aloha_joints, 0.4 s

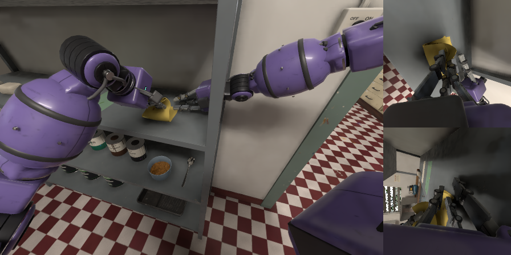R joints -12 125 22 106 64 13 -53, 699 -255 944, 73 55 -41, -27 -31 -91, 17. L joints 96 28 -28 107 -134 92 -66, 657 -144 988, 50 -50 -70, 49 -50 71, 0. Torso joints 295. Camera 213 -42 1232, 68 -38 -62, -48 -87 0
[1.669, 0.491, -0.495, 1.862, -2.339, 1.614, -1.148, 0.00, -0.202, 2.173, 0.393, 1.843, 1.117, 0.230, -0.934, 0.14, 0.295]

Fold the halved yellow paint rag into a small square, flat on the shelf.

[1.745, 0.443, -0.535, 1.715, -2.324, 1.632, -1.169, 0.00, -0.192, 2.174, 0.385, 1.844, 1.110, 0.229, -0.926, 0.14, 0.294]
